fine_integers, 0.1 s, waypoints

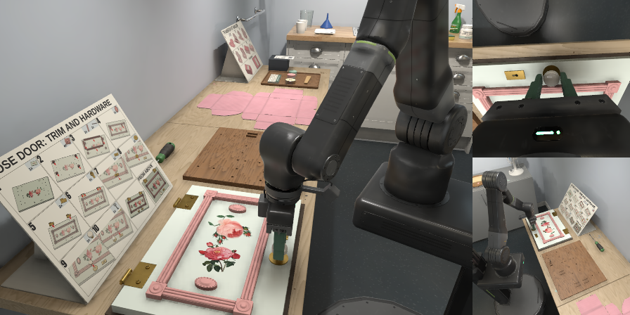R 234 393 40, -1 0 -100, -39 92 0, 37. Base. Camera -24 922 545, 51 -73 -46, -82 -57 0
23437,39335,3977,6234,-30720,2,3652,0,0,0

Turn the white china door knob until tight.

23453,39394,3923,5732,-30821,45,174,20,-11,-3
